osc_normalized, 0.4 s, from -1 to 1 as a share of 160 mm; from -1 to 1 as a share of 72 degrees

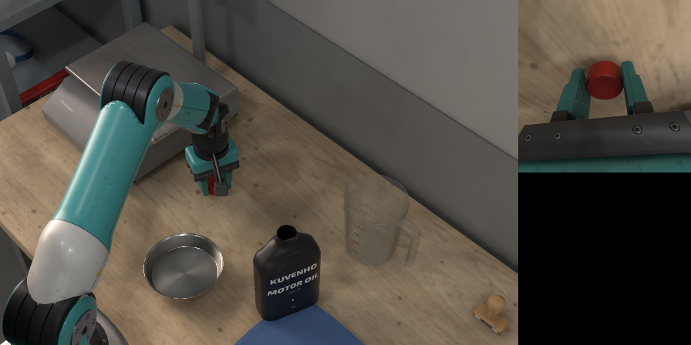R 700 99 33, 0 0 -100, -94 34 0, 39. Camera 35 -784 1317, 44 49 -75, 73 -68 -2

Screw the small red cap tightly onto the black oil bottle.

[-0.044, -0.161, 0.544, 0.003, -0.002, 0.171, 0.39]
